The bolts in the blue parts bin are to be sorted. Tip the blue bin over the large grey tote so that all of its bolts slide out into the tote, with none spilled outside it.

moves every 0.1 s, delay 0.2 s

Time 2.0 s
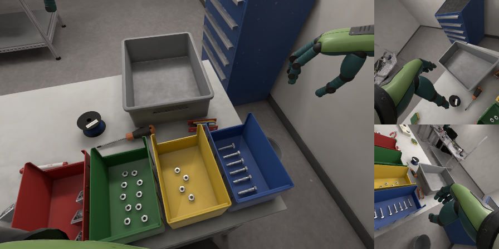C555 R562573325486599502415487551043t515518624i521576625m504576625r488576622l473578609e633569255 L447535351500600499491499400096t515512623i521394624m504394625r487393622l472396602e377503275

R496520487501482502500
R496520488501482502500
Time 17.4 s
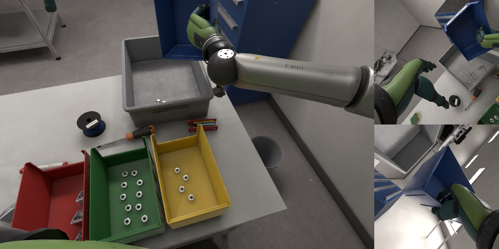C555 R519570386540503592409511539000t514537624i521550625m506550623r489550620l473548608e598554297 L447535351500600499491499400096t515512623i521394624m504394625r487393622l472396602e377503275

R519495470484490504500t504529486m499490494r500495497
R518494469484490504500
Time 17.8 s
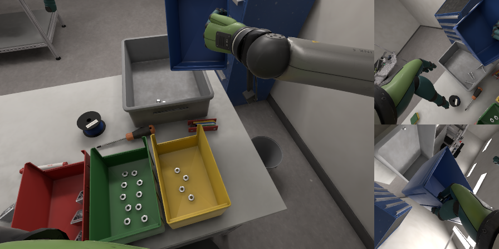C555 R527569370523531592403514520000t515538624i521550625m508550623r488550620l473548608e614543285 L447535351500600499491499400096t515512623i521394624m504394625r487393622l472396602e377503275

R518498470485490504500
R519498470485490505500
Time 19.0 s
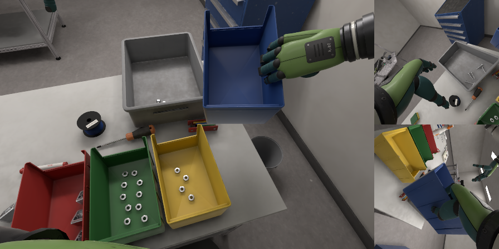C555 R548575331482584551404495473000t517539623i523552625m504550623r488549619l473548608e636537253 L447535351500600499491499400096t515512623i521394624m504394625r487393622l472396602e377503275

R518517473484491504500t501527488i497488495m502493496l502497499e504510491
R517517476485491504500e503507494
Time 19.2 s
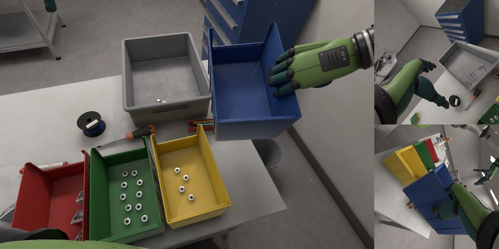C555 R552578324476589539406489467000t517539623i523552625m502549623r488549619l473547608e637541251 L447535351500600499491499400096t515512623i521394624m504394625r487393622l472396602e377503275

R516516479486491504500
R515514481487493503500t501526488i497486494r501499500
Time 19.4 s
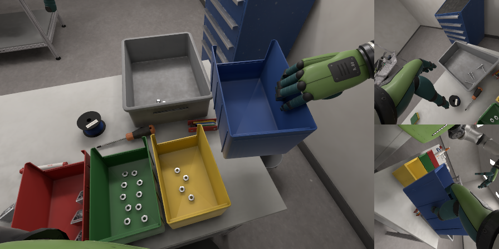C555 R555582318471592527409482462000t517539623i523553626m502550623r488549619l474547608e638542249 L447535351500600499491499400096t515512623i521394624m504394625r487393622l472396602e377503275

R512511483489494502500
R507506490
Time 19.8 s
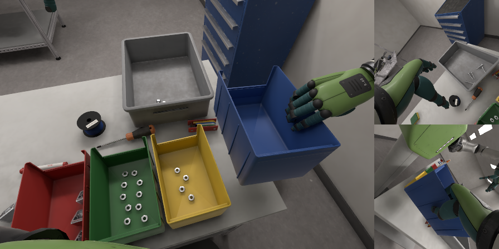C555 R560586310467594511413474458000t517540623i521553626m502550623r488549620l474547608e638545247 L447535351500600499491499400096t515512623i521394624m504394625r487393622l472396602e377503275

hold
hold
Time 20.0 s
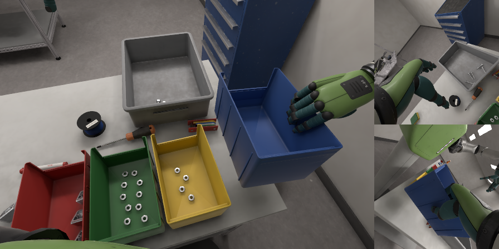C555 R560586310466594511413474458000t517539623i521553626m502550623r488548620l474546608e638545247 L447535351500600499491499400096t515512623i521394624m504394625r487393622l472396602e377503275

R500499500499500501500t500526488l501498499
R501505500501498500500m503491495r499500500
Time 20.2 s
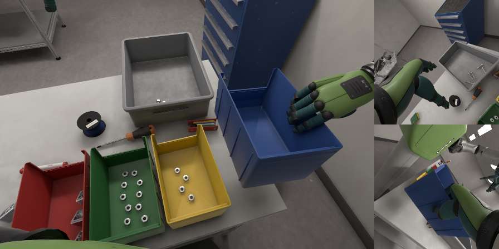C555 R560587310467594511413474458000t517539623i522553626m502550623r488548620l474546608e638545247 L447535351500600499491499400096t515512623i521394624m504394625r487393622l472396602e377503275

R502515500505494500500
R502526499507493500500
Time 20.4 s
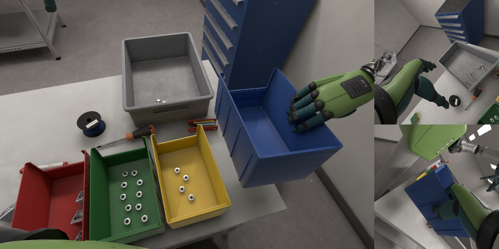C555 R560588310467594511414475456000t517539624i522553626m506550623r488548620l474546608e638545248 L447535351500600499491499400096t515512623i521394624m504394625r487393622l472396602e377503275

R502534499506494499500t499526487m498490493r500499500l501499499e500509501
R501539499504496500500e499510503
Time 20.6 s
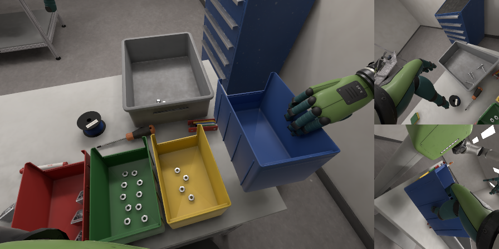C555 R561593310467593514416477451000t517539624i522552625m508550623r488548620l474546608e638548248 L447535351500600499491499400096t515512623i521394624m504394625r487393622l472396602e377503275

R499542499e499513504
R498543498
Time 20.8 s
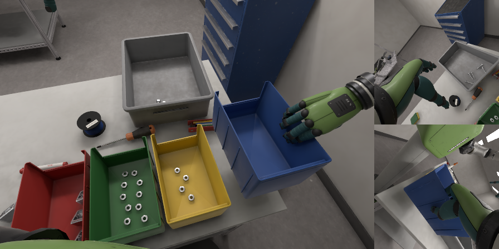C555 R561602310467593515418479447000t517539624i522552625m507550623r488548620l474547608e638550249 L447535351500600499491499400096t515512623i521394624m504394625r487393622l472396602e377503275

R497541498
R497536498
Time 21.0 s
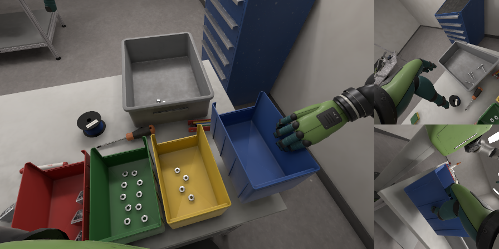C555 R560612310467593516418479447000t517539623i522552625m506550623r488548620l474547608e638553250 L447535351500600499491499400096t515512623i521394624m504394625r487393622l472396602e377503275

R498529497r501498499l502498499
R498522498
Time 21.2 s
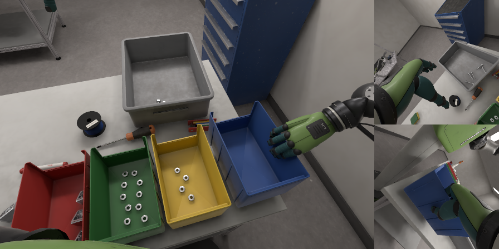C555 R559622309467593516418479447000t517539623i522552625m506550623r488548620l474547608e637557251 L447535351500600499491499400096t515512623i521394624m504394625r487393622l472396602e377503275

R497519498e498505504
R498513498
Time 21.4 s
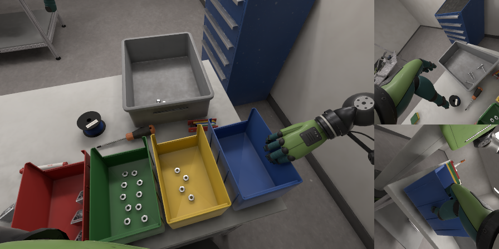C555 R559627309467593516418479447000t517539623i522552625m506550623r488548620l474547608e637559251 L447535351500600499491499400096t515512623i521394624m504394625r487393622l472396602e377503275

hold
R500500499500500500500
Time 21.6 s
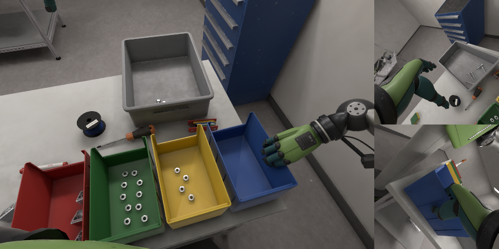C555 R559629309467593516418480447000t517539623i522552625m506550623r488547620l474546607e636559252 L447535351500600499491499400096t515512623i521394624m504394625r487393622l472396602e377503275

hold
hold
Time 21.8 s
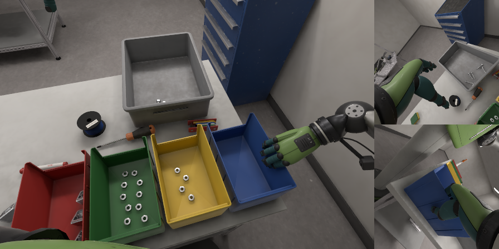C555 R559629309467593516418480447000t517539623i522552625m506550623r488547620l474546607e636559252 L447535351500600499491499400096t515512623i521394624m504394625r487393622l472396602e377503275

R500501500t499514495i499492497m499495497r500499500l500499500
Rt500499500i500499500m500499500r500501500l500501500
Ri500501500m500501500
Rt500499500i500502500m501502500r500502500l499502500
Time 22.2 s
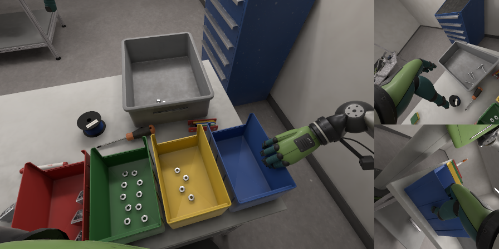C555 R559629309467593516418480447000t517538624i522553626m506550623r488548620l474546608e636559252 L447535351500600499491499400096t515512623i521394624m504394625r487393622l472396602e377503275

Rt500499500m501502500r500503500l500502500
Rt500498500i500503500m501503500r500503500l500503500
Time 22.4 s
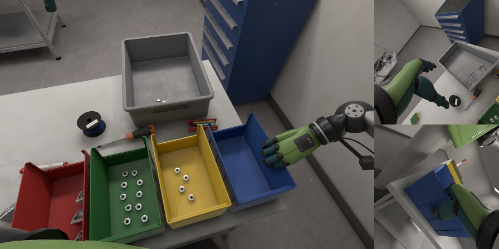C555 R559629309467593516418480447001t517537624i522554626m507551623r488548620l474547607e636560252 L447535351500600499491499400096t515512623i521394624m504394625r487393622l472396602e377503275

Rt499491500i500511499m500509500r500514501l498512501
Rt498485500i500515500m500515501r500518502l498521502
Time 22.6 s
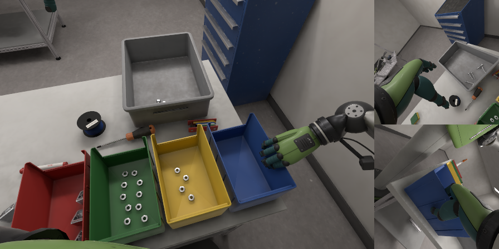C555 R559630309467593516418480447004t517535624i522556626m507553623r488551620l474549607e636560252 L447535351500600499491499400096t515512623i521394624m504394625r487393622l472396602e377503275

Rt498482501i500516500m498518502r499521502l498522502
Rt499482500i500517500m499516501r499520501l500523501
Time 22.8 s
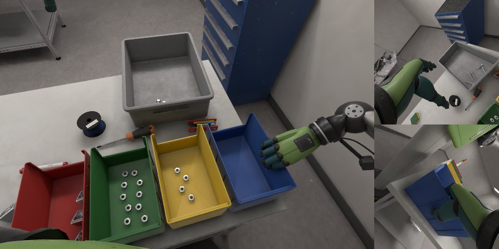C555 R559630309467593516418480447024t516526624i522566625m507563624r488564621l472563609e636560252 L447535351500600499491499400096t515512623i521394624m504394625r487393622l472396602e377503275

Rt500489500i499513500m497515501r499515500l501514500
Rt500494500r500509500l501510499
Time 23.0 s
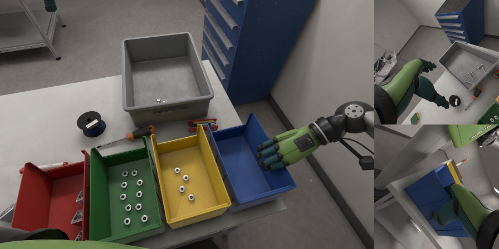C555 R559630309467593516418480447040t515518624i522573626m506572625r488573622l472574610e636560252 L447535351500600499491499400096t515512623i521394624m504394625r487393622l472396602e377503275

Rl501505499
Ri500501500
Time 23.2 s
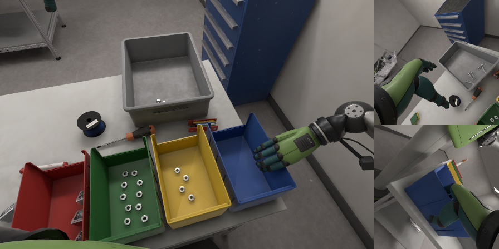C555 R559630309467593516418480447053t515513624i521581626m505580625r487581622l472581610e636560252 L447535351500600499491499400096t515512623i521394624m504394625r487393622l472396602e377503275

Rm500501500
hold
hold
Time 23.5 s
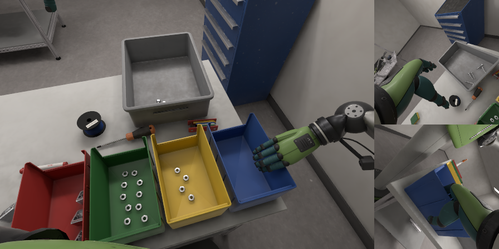C555 R559630309467593516418480447055t515512624i521582626m504582625r488582622l473584609e636560252 L447535351500600499491499400096t515512623i521394624m504394625r487393622l472396602e377503275

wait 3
R500492501
R500478501
R500464501
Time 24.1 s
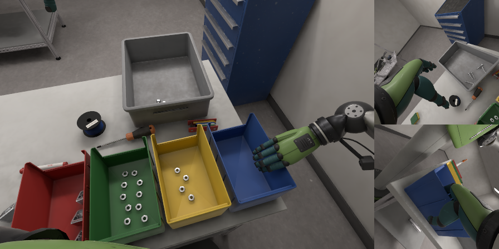C555 R559628309467593516418479447055t515512624i521582626m504582625r488582622l473584609e636559252 L447535351500600499491499400096t515512623i521394624m504394625r487393622l472396602e377503275

R500456501e503482495
R500451501500501500500e503479495
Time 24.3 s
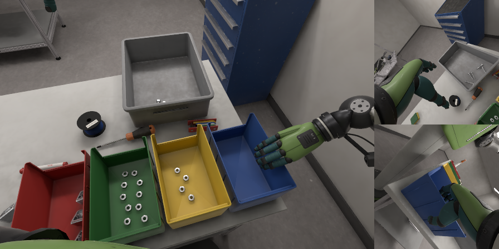C555 R559621309467593516418480447055t515512624i521582626m504582625r488582622l473584609e637557250 L447535351500600499491499400096t515512623i521394624m504394625r487393622l472396602e377503275

R501447502499502499500
R502452504498507500500
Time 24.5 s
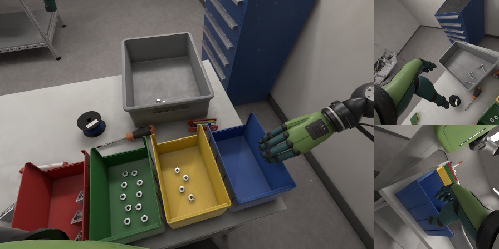C555 R559607309467593516417480448055t515512624i521582626m504582625r488582622l473584609e638552249 L447535351500600499491499400096t515512623i521394624m504394625r487393622l472396602e377503275

R501464508497513500500
R501474511496517500500
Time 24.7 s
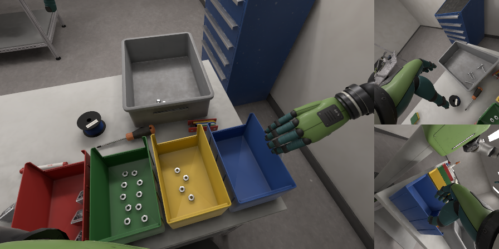C555 R559599310468593517415480452055t515512624i521582626m504582625r488582622l473584609e639549247 L447535351500600499491499400096t515512623i521394624m504394625r487393622l472396602e377503275

R501480511496518500500
R502483511496519501500e502490491
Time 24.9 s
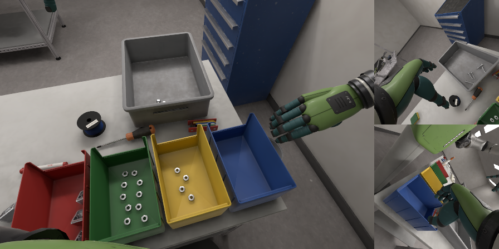C555 R559593313471594518409479464055t515512624i521582626m504582625r488582622l473584609e639547246 L447535351500600499491499400096t515512623i521394624m504394625r487393622l472396602e377503275

R503483511496519501500
R503483511497518500500
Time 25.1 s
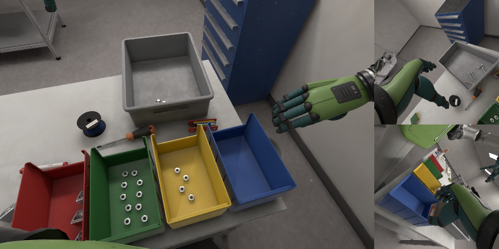C555 R560589315473594519405477478055t515512624i521582626m504582625r488582622l473584609e639545244 L447535351500600499491499400096t515512623i521394624m504394625r487393622l472396602e377503275

R502482510497518500500
R502481510496519500500
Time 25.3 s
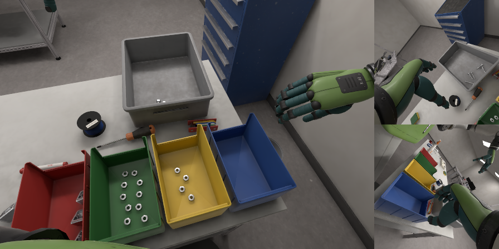C555 R561584318476595520403477495055t515512624i521582626m504582625r488582622l473584609e640543242 L447535351500600499491499400096t515512623i521394624m504394625r487393622l472396602e377503275

R501481511496519500500
R501481511497518500500
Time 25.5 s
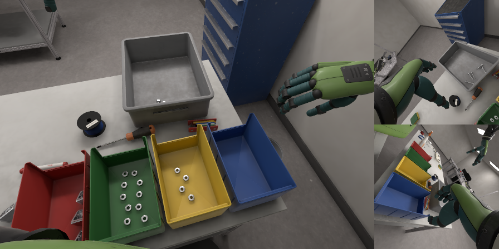C555 R561581320478596520403477507055t515512624i521582626m504582625r488582622l473584609e640541241 L447535351500600499491499400096t515512623i521394624m504394625r487393622l472396602e377503275

R502482511497517500500
R503484510497516500500e499487498
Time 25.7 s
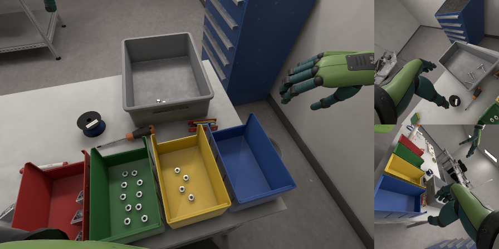C555 R561577323481596520405477521055t515512624i521582626m504582625r488582622l473584609e640539240 L447535351500600499491499400096t515512623i521394624m504394625r487393622l472396602e377503275

R502486509497514500500e498487499
R502490506498510500500
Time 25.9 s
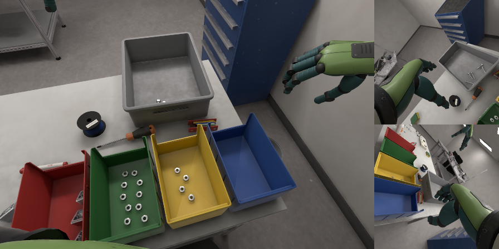C555 R562572326484597520409478536055t515512624i521582626m504582625r488582622l473584609e640537240 L447535351500600499491499400096t515512623i521394624m504394625r487393622l472396602e377503275

R501496503499505500500
hold
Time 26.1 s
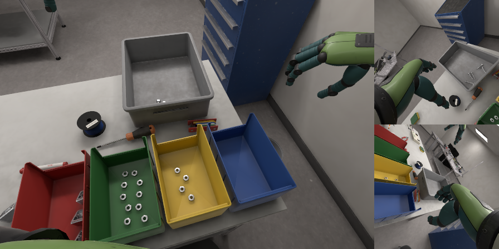C555 R563571327485597520411478541055t515512624i521582626m504582625r488582622l473584609e639535240 L447535351500600499491499400096t515512623i521394624m504394625r487393622l472396602e377503275

hold
hold
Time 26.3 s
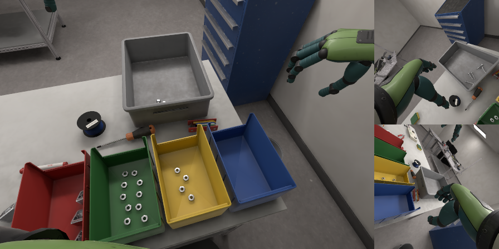C555 R563571327486597519412479542055t515512624i521582626m504582625r488582622l473584609e639534240 L447535351500600499491499400096t515512623i521394624m504394625r487393622l472396602e377503275

hold
hold
